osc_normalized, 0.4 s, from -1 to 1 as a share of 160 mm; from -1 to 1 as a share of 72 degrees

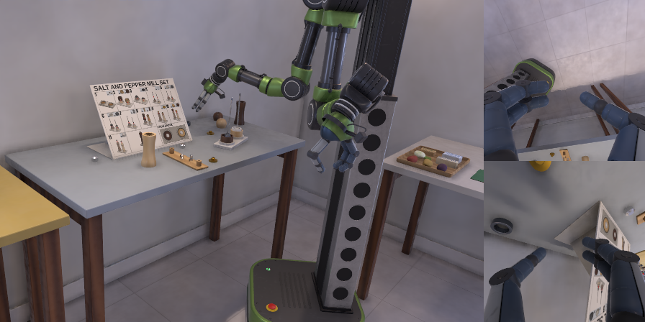R 559 -422 137, 52 18 -83, -15 98 12, 55, tips 0 -37 146, 12 35 147, -12 35 147. L 119 552 233, 0 0 -100, 87 50 0, 42, tips 0 30 129, 12 -29 131, -12 -29 131. Base. Camera 371 1540 605, -3 -94 -35, -100 -1 9

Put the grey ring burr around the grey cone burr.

[0.233, -0.542, -0.236, 0.004, -0.014, -0.089, 0.11, 0.000, 0.000, 0.000, 0.000, 0.000, 0.000, 0.000, 0.000, 0.000, 0.003, 0.001, -0.001, 0.000, 0.000, 0.000, 0.34, 0.000, 0.000, 0.000, 0.000, 0.000, 0.000, 0.000, 0.000, 0.000, 0.000, 0.000, 0.000]
